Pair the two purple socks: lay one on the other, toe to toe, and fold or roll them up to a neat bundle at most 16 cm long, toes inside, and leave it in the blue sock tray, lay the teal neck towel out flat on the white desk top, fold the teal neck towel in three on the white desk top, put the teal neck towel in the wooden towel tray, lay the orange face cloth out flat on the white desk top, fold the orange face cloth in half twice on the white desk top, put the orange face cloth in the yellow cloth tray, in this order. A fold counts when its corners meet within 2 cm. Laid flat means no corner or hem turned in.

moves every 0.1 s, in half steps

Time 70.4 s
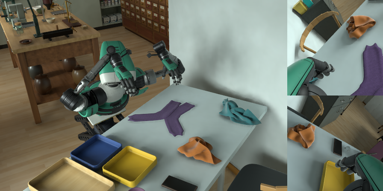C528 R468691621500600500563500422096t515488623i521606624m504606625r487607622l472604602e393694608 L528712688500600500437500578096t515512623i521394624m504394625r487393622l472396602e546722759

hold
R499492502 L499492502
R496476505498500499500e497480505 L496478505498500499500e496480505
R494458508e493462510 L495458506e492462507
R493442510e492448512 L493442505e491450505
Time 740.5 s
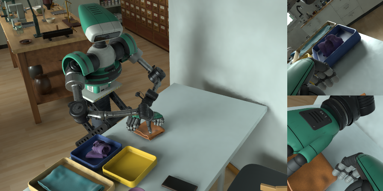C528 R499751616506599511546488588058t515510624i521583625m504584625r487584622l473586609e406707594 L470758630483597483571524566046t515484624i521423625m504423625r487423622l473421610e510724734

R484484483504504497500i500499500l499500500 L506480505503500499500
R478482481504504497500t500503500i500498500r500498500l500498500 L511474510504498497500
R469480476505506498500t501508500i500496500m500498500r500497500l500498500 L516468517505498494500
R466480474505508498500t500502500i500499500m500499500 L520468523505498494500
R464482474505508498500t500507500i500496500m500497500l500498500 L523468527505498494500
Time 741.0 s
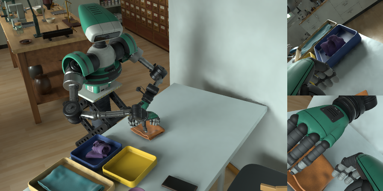C528 R492746611509599514550484585051t515515624i521580625m504582625r487581622l473583609e398705592 L474751634486598486571519568046t515484624i521423625m504423625r487422622l473421610e513721735

R463490475504508497500t500499500i500499500 L526470528504498495500
R462496477503510499500m500499500r500499500l500501500 L532472531506498496500
R458500482503510499500m500499500l500499500 L536474535506498496500
R454498484503512499500t500499500m500499500r500499500e444480495 L540474542504498495500
R452498485503512499500 L540474546504498495500
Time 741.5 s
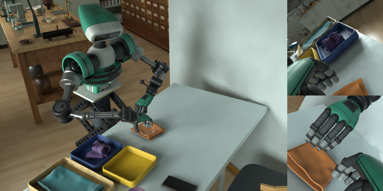C528 R482745606512598515558481579050t515515624i521579625m504580625r487580622l473582609e385703591 L483745642491599490570514570046t515484624i521423625m504423625r487422622l473421610e517717742

R452498490503512499500l500501500 L542476547504498495500
R453500495503512499500t500501500i500499500m500499500r500499500l500499500 L538482545504498497500
R456500499503510499500l500501500 L537488542504498497500
R459500502503510499500t500503500l500498500 L534494541
R461502508501508498500t499500500m500499500r500499500l500501500 L530496539503498499500
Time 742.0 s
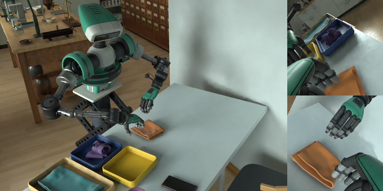C528 R471745605514598516565479573047t515516624i521578625m504579625r487579622l473581609e371696592 L492741653493599492569511571046t515484624i521423625m504423625r487422622l473421610e520713753

R463506513501508498500t500501500i500499500l500498500 L526500537
R464510514503506499500l500501500 L525502535500498500500
R463514517504506497500l500498500 L524504534
R462514519504506497500 L522506533500498500500
R470512516 L515504525
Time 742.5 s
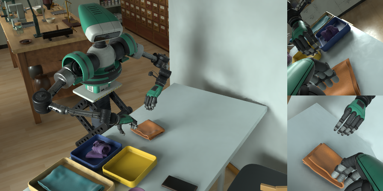C528 R462748609517597517568476569046t515516624i521578625m504578625r488578622l473580609e360688594 L498742662493599492568511573046t515484624i521423625m504423625r487422622l473421610e520710763

R485506508 L507502512
hold
hold
hold
R501498503500502500500m500499500r500499500
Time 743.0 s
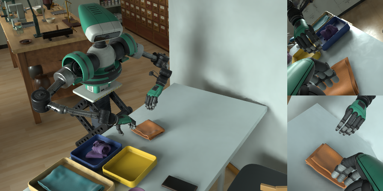C528 R461748610517597517568476569046t515516624i521578625m504578625r488578622l473580609e359687594 L499742663493599492568511573046t515484624i521423625m504423625r487422622l473421610e520710764

R508500515499510502500t500504500i500495500m500495500r500495500l500496500
R515502529498518504500
R518504540498522504500t500504500m500495500r500494500l500496500
R518504540496524503500t500504500i500495500m500495500r500494500l500496500
R518506536496524503500t500504500m500495500l500496500
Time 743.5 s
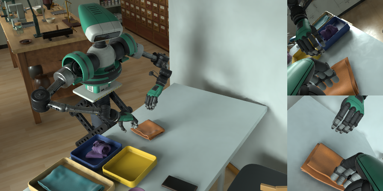C528 R465749617517598512579479557035t515521624i521571625m504571625r488570622l473574609e358686594 L499742663493599492568510573046t515484624i521423625m504423625r487422622l473421610e520710764

R519506534497524501500t500504500i500496500m500497500l500496500
R517508533499524502500t500502500i500499500
R516508532499524502500t500509498i500495499m500497499
R515508529498524504500t500501500i500499500m500499500
R515508529498524504500t500507498i500496499m500498499
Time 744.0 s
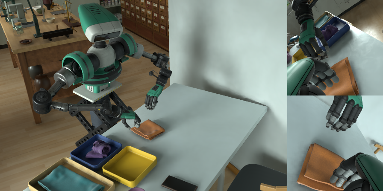C528 R469751625516598508590482540024t515528624i520567625m504567625r488569622l473571609e360689594 L499742663493599492568510573046t515484624i521423625m504423625r487422622l473421610e520710764

R516510528498526504500t500497501i501502501m500501501
R516512528499530502500
R516514528499532502500m500502500
R514514527499532502500i500501500e516542508
R513514524499530502500
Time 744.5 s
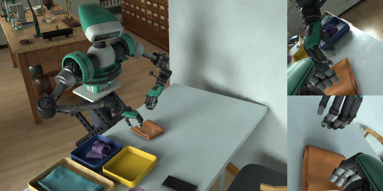C528 R472755631515599503597485516028t515526624i521568626m504569625r488569622l473571609e363698595 L499742663493599492568511573046t515484624i521423625m504423625r487422622l473421610e520710764

R513516520499528502500
R508516515499522502500
R506516510499516502500
R502514505
R501514503
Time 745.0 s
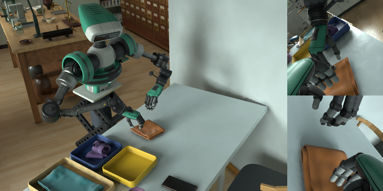C528 R474759634514599501599486502028t515525624i521568625m504569625r488569622l473571609e366707598 L499742663493599492568511573046t515484624i521423625m504423625r487422622l473421610e520710764

R499514502
R500514500
R500512500
R500510500
R500510500
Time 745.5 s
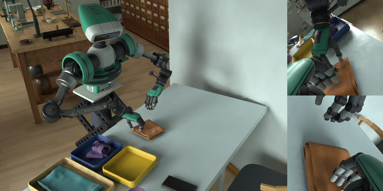C528 R474762634514599501599486502028t515525624i521568625m504569625r488569622l473571609e366708599 L499742663493599492568511573046t515484624i521423625m504423625r487422622l473421610e520710764

R500508500
R500506500
R500504500
R500504500
hold
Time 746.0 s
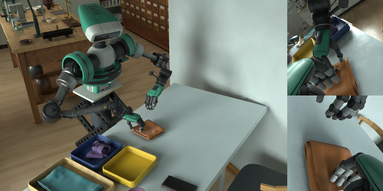C528 R474763634514599501599486502028t515526624i521568625m504569625r488569622l473571609e366709599 L499742663493599492568511573046t515484624i521423625m504423625r487422622l473421610e520710764

hold
hold
R499502502499500497500m500500501
R497504501
hold
Rt500501500i500498500m500498500r500498500l500498500
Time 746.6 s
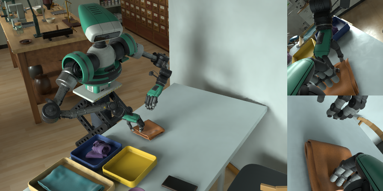C528 R474764634516599500599484502028t515526624i521568625m504569626r488569622l473571609e365709600 L499742663493599492568511573046t515484624i521423625m504423625r487422622l473421610e520710764

R498502499501498498500t500505499r500494500l500493500
R497502501499494497500t501510498i500494499m500497499
R496502500500492496500t501518495i499491497m500495498r500495500
R496502500500492496500t502522493i499487497m500493498l500498500
R496502500502492496500t502519493i499489497m500494498r500498500l500498500
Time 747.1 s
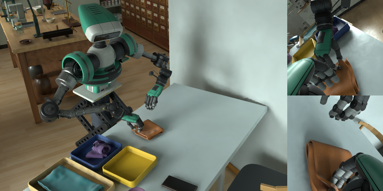C528 R473764634519598501598481507002t516544620i520559623m504563624r488562622l473564609e364707599 L499742663493599492568511573046t515484624i521423625m504423625r487422622l473421610e520710764

R496500500501494498500t501510496m500495499r500498500l500498500
R496500500501496498500t500505498r500497500l500497500
R497500501t500501500i500496499m500498500l500497500
Rt500498501i501498500r500498500
Rt499495502i501499500r500498500l500498500
Rt499494503i500500501m500500501
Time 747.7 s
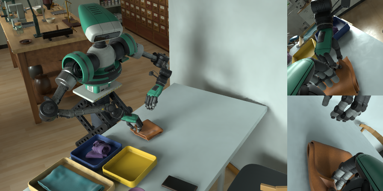C528 R473764635520598502598480510003t516541621i521559624m504560624r487558622l473560609e363705599 L499742663493599492568511573046t515484624i521423625m504423625r487422622l473421610e520710764

R500500500t499494503i500501501
Rl500499500
Rr500498500l500498500
Ri500500501m500499500r500497500
R500498500498500504500t500498500r500498500
R498494499497500512500t500496500i500502500m500501500r500503500l499503500
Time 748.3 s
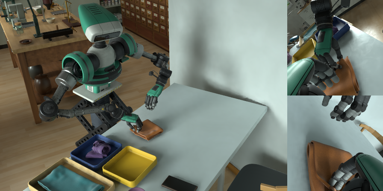C528 R473764635519598502598481510007t515538623i521559625m504560625r487556622l473558609e363705599 L499742663493599492568511573046t515484624i521423625m504423625r487422622l473421610e520710764

R498492499498500519500t500492501i500505500m500504501r500508499l500507500
R496490500498500523500t500488501i500510500m500509500r500514500l499512500
R493490501499500524500t500494501i500506500m500504500r500507500l500507500
R491488500499500526500t500492500i500508500m500508500r500509500l500509500
R491488500497500525500t500497500i500503500m500502500r500502500l500504500
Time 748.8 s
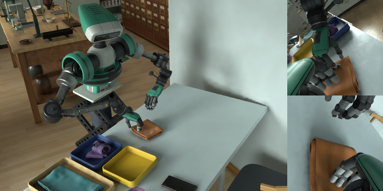C528 R471762634500600500600500510025t515527624i521567625m504567625r487567622l472569609e369707597 L499742663493599492568510573046t515484624i521423625m504423625r487422622l473421610e520710764

R491488500498500523500t500492500i500507500m500507500r500508500l500508500
R493486501498500517500t500488500i500511500m500510500r500511500l500510500
R496484500499500511500m500510500l500510500
R498486499499498506500
R500492500
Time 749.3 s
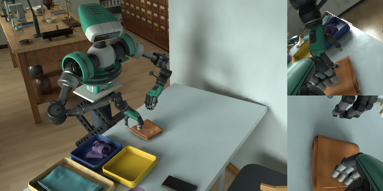C528 R469759634487599499599513510051t515514624i521580625m504580625r487580622l472582610e374708596 L499742663493599492568510573046t515484624i521423625m504423625r487422622l473421610e520710764

hold
hold
hold
R504492500500498500500t500501500r500499500l500499500 L515498516
R508488502500496500500t500502500i500498500m500498500r500498500 L528498529499500502500
R513484502499494502500t500505500m500499500 L537498538
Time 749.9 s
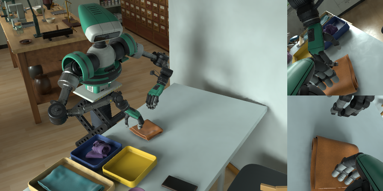C528 R470757634486599498598514512051t515514624i521580625m504580625r487580622l473582610e376708596 L501742665493599492568511573046t515484624i521423625m504423625r487422622l473421610e519709767

R515486505499492502500t500502500m500498500r500498500 L535498537501500503500e498476537
R518488504499490502500t500504500i500498500l500498500 L534498536501500503500
R521490503501490503500t500509499i500495500m500497500r500498500l500497500 L534500534
R524494505500488504500t500501500i500499500m500499500 L533502534499500502500
R530492506498486504500t500506500i500496500m500498500r500498500l500498500 L535500533
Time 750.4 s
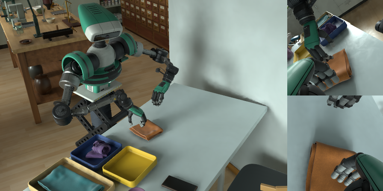C528 R474754635484599497597516520040t515522624i521576625m504577625r487577622l473579610e382710596 L510742674491599491567512573046t515484624i521423625m504423625r487422622l473421610e518704775

R536494509498482504500t500497500i500499500m500498500 L537500534
R540492508498480504500t500499500i500498500r500498500l500499500 L538502536499500502500
R543494512499478506500m500498500l500498500 L536502535
R543496512497480505500t500500501i500499500m500498500r500498500l500499500 L533502532
R540498513498480504500t500503500i500498500m500499500l500498500 L529502527500500500500
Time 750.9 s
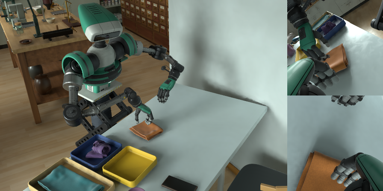C528 R484753637481598492591521536039t515520624i521574625m504574625r487575622l473577609e396713597 L519742683490599490567514573046t515484624i521423625m504423625r487422622l473421610e517700782

R539498512498482504500t500501500i500499500m500498500r500498500 L524502523
R537500511498484504500t500504499i500498500m500499500 L522502519
R534502512498486504500t499500500i500499500m500499500l500499500 L521502517
R531506510498486504500t500503500i500498500r500499500l500499500 L519504516
R531506510496486503500t500499500i500499500m500499500 L515502516
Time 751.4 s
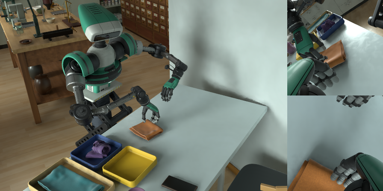C528 R493754640479597488584525548035t515522624i521572625m504573625r488573622l473575609e408714600 L524743688490599490567514573046t515484624i521423625m504423625r487422622l473421610e516698784

R529510509497488501500t500503500i500498500l500499500 L514504513
R528512511499490502500t500499500i501500500m500499500r500499500l500499500 L514504511
R526514510499490502500i500501500 L511504510
R524512510498490504500i500501500 L510502507
R515508505 L506502505
